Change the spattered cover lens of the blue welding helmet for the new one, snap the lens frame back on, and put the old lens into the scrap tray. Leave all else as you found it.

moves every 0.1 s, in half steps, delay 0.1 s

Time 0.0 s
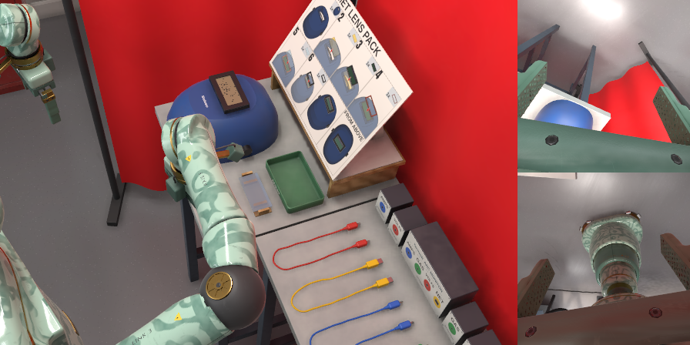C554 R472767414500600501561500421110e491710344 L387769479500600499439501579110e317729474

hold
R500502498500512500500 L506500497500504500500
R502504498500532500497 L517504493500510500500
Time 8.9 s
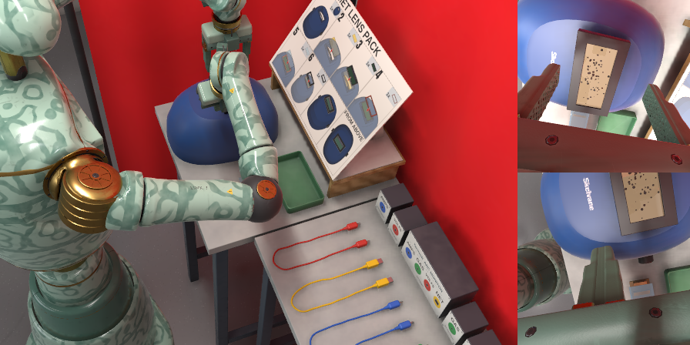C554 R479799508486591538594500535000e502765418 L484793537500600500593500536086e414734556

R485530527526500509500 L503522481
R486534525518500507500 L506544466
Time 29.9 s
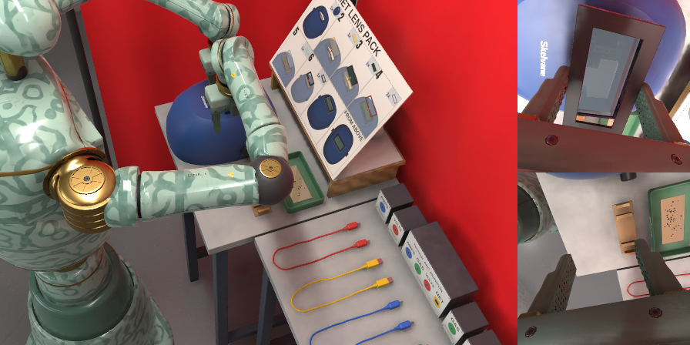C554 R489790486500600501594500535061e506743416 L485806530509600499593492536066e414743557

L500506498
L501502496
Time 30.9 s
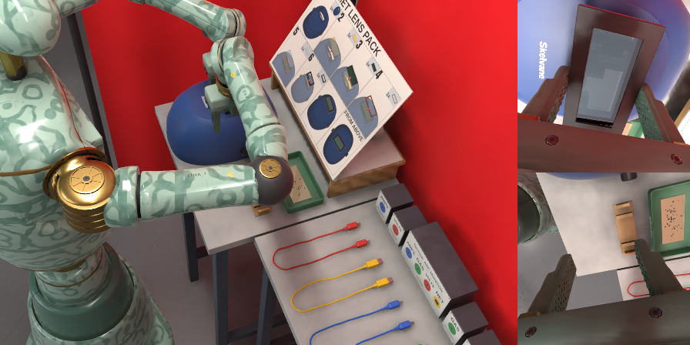C554 R489790486500600501594500535061e506743416 L485809529502600500593498536066e417744554

hold
hold
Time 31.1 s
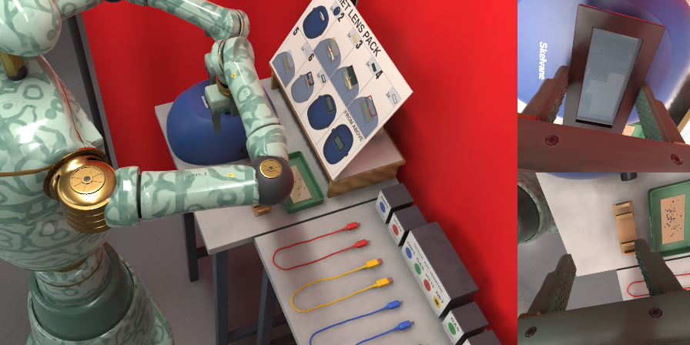C554 R489790486500600501594500535061e506743416 L485810529500600500593500536066e418744553

hold
hold
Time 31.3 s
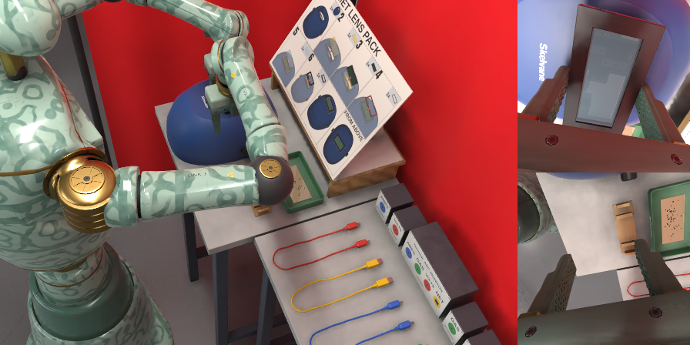C554 R489790486500600501594500535061e506743416 L485810529500600500593500536066e418744553

hold
L500506498
L500512498
L498514500
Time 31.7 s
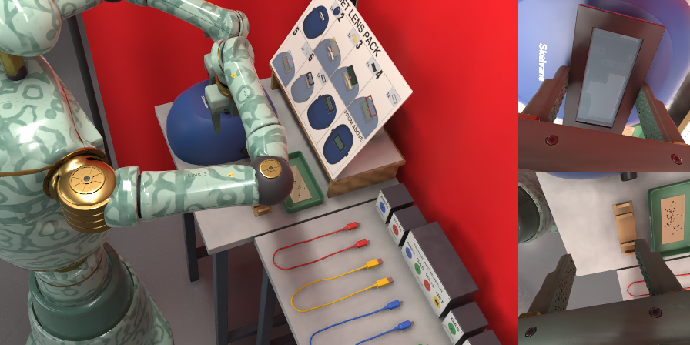C554 R489790486500600501594500535061e506743416 L485810529500600500593500536066e418745553

L498518500
L498522500
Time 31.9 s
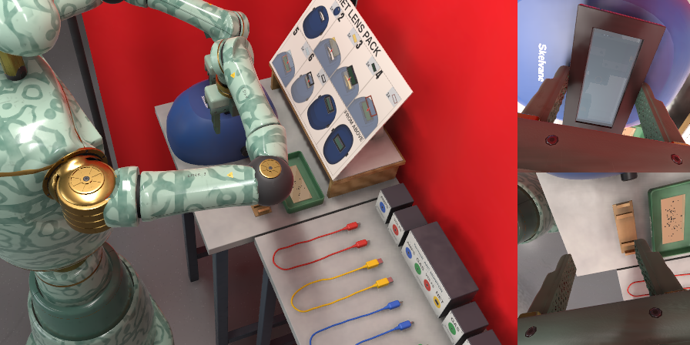C554 R489790486500600501594499535061e506743416 L485810529500600500593500536066e418745552

L498526500
hold
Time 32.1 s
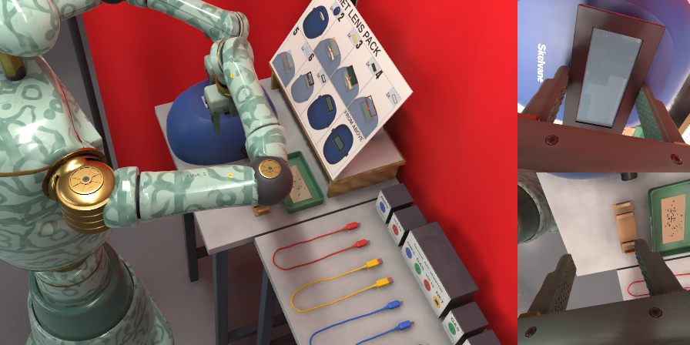C554 R489790486500600501594499535061e506743416 L485811529500600500593500536066e418745552

L498524500
L498514500
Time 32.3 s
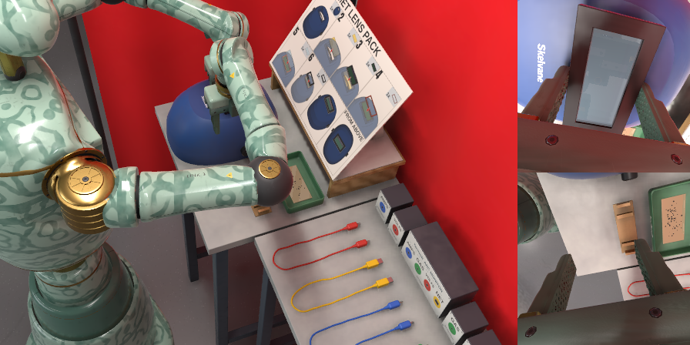C554 R488790486500600501594499535061e506743416 L485811529500600500593500536066e418745552

L498506500
L498500500
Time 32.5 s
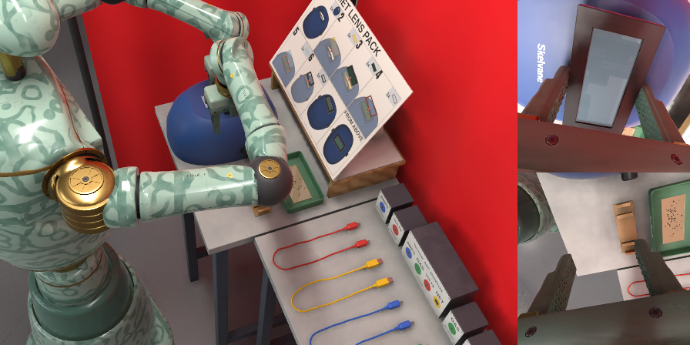C554 R489790486500600501594500535061e506743416 L485811529500600500593500536066e418745552

L498494500
hold
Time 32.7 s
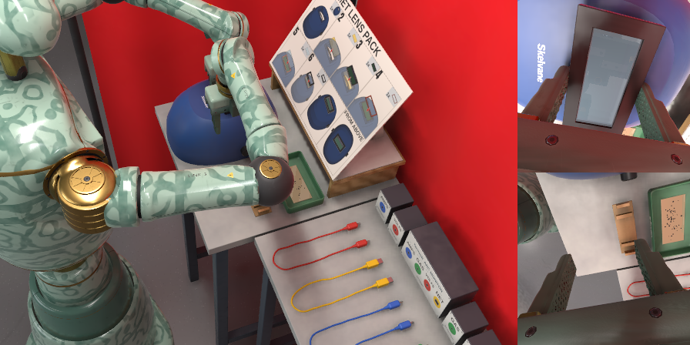C554 R489790486500600501594500535061e506743416 L485811529500600500593500536066e418745553

hold
L500494498
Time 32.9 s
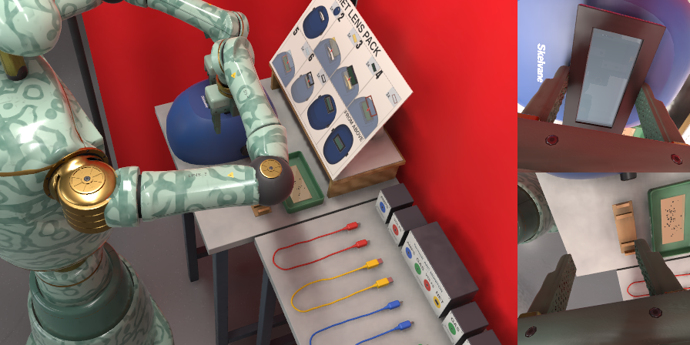C554 R489790486500600501594500535061e506743416 L485811529500600500593500536066e417745553

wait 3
L498498498
L498500498
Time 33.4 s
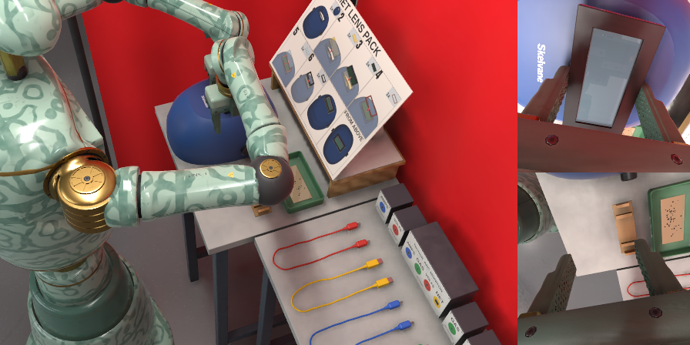C554 R489790486500600501594500535061e506743416 L485810529500600500593500536066e417745553

hold
L500498500500500500519
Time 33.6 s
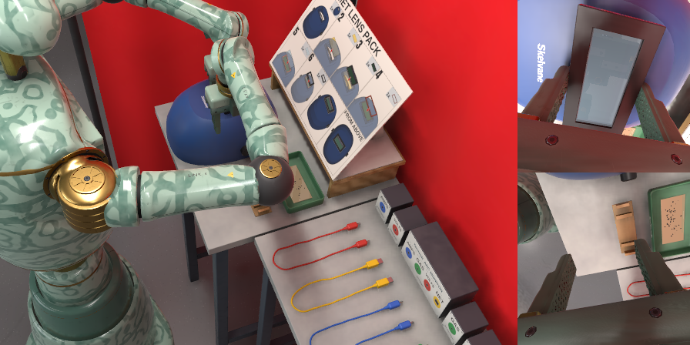C554 R489790486500600501594500535061e506743416 L485811529500600500593500536066e417745553

hold
hold
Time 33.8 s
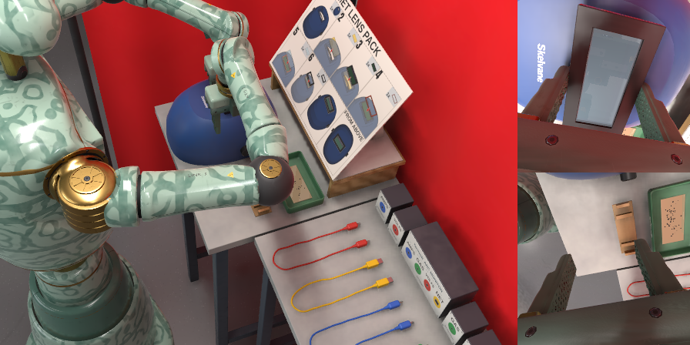C554 R489790486500600501594500535061e506743416 L485811529500600500593500536074e418745553

hold
L498496500
L498474500
